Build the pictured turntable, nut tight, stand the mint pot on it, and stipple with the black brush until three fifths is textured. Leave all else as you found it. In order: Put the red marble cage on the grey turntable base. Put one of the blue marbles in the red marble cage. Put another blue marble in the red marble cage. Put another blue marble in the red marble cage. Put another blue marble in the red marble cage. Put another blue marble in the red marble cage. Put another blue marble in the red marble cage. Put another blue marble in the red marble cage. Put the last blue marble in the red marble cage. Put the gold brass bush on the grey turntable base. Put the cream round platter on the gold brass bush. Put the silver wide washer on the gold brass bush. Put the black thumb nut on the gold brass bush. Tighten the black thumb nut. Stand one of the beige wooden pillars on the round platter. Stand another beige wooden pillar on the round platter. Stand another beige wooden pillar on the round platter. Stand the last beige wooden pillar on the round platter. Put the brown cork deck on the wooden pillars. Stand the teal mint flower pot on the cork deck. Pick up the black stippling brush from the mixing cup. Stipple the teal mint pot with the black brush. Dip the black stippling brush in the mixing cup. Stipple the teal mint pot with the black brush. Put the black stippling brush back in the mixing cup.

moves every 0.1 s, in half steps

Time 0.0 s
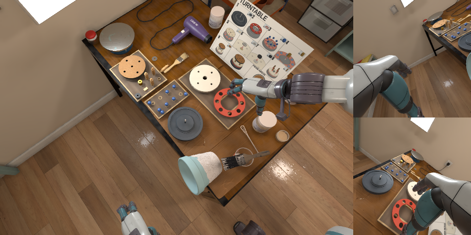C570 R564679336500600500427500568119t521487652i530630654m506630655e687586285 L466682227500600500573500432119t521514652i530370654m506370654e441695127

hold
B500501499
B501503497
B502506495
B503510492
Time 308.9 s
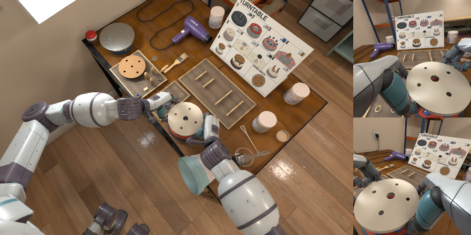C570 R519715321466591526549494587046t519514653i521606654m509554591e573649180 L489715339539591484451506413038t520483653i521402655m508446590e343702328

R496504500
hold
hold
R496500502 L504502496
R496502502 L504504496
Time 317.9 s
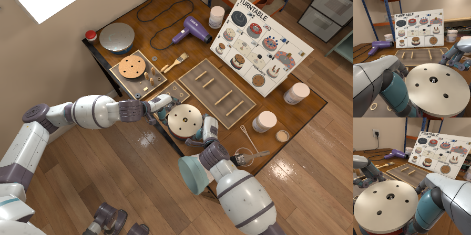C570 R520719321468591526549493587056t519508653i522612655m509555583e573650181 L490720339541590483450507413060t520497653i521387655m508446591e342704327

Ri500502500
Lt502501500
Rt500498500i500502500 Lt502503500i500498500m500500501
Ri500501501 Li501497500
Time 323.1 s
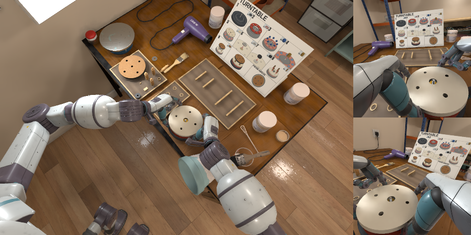C570 R520719322468591526549493587064t521502653i521618655m509554586e573650181 L490720339541590483450507413069t522503653i521381654m508446593e342704327

R504498496m500500504 L492500502t500502500i500497500
R506498496t501493500i500503499m500500504 L492500502
R506498494t501496500i499502500m500500503 L492500502t501503500
R506500494t500496500i499504500 L492498504t501503500i501498500
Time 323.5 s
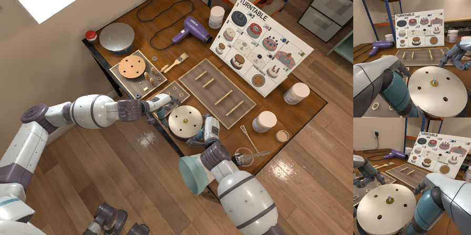C570 R521719321468591526549493587074t522493653i522621654m509554591e573650180 L489719339541590484450507413072t521505653i521378654m508446593e341704327

R506500494t500501501i500501501 L492500504t500503500
R506500496t500499500i500503500m500500501 L492500504t499503500i500497500
R506500496 L492502502
R506500494t500496500i500504499 L492500502t500503500i500497500
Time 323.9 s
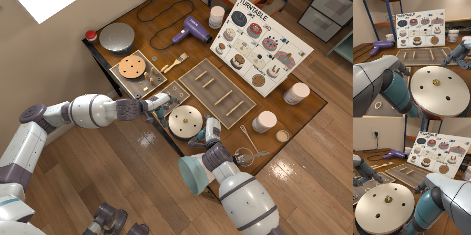C570 R522719320468591526549493587077t522492653i521624654m509554593e573650178 L487719340541590484451507413078t521509653i521374654m508446593e339704327

Rt500497500 L494500502
R502500498
hold
hold
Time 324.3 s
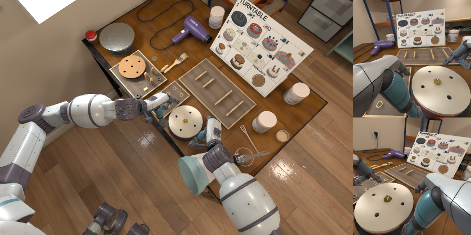C570 R523719319468591526549493587081t521489653i521627654m509554593e573650178 L486719340541590484451507413080t521511653i522374654m508446593e338703326

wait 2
Lt500501500
Lt500502499i500497499
Lt500502499i500496499
hold
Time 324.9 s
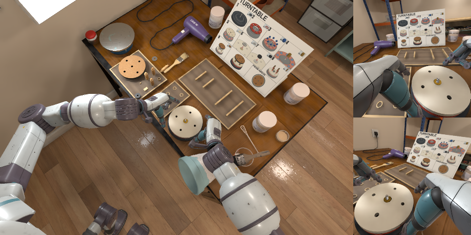C570 R523719319468591526549493587081t522489653i521627654m509554593e573650178 L486719340541590483451507413083t521513652i522373654m508446593e339703326

Lt500501500
hold
hold
hold
hold
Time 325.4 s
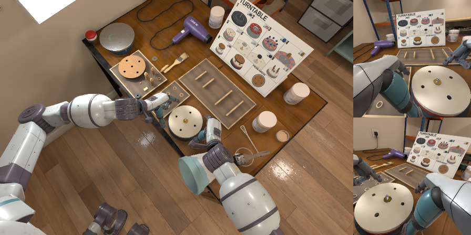C570 R523719319468591526549493587081t522489653i521627654m509554593e573650178 L486719340541590483451507413085t521514652i522370653m508446593e339703326

R504494498 L496488500t500499500i500501500
R506484498 L494474502t500497501i500503501
R510472494 L490454506
R512464492e500476488 L488444508t500495501i500505501e496466514
